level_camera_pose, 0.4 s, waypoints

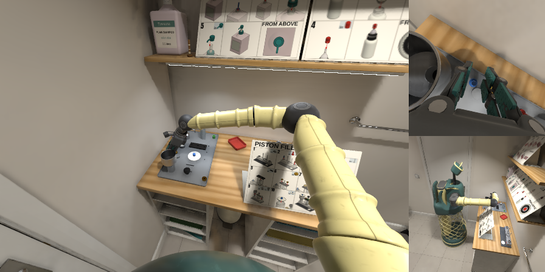R -206 570 596, -50 87 -1, -3 0 100, 30. Base. Camera 642, 0 61 79, 100 0 0
R448643399450587499497500600030 B500500500

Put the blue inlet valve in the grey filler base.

R448647399450587499497500600030
